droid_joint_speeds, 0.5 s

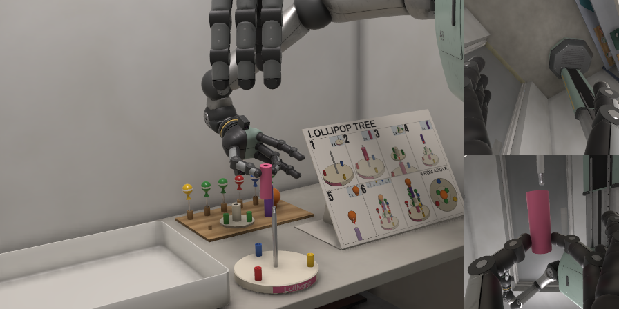R joints 89 41 -129 69 -59 81 -97, 455 -221 229, -52 77 -36, -83 -56 0, 19, tips 0 -20 144, 23 78 145, 0 17 146, -23 77 145. L joints 1 134 13 119 -75 44 -140, 390 402 506, 0 0 -100, 0 -100 0, 126, tips 0 76 145, 23 -74 147, 0 -74 147, -23 -74 147. Torso joints 914. Base. Camera 315 1023 562, 16 -96 -23, -99 -15 -4

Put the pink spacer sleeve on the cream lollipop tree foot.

[-0.05, -0.09, -0.09, -0.02, 0.09, 0.14, -0.05, 0.97, 0.000, 0.002, -0.002, 0.000, 0.000, 0.000, 0.000, -0.005, -0.001, 0.000, 0.000, 0.000, 0.00, 0.00, 0.00, 0.00, 0.00, 0.00, 0.00, 0.00, 0.000, 0.000, 0.000, 0.000, 0.000, 0.000, 0.000, 0.000, 0.000, 0.000, 0.000, 0.000, 0.000, 0.000, 0.000, 0.000]
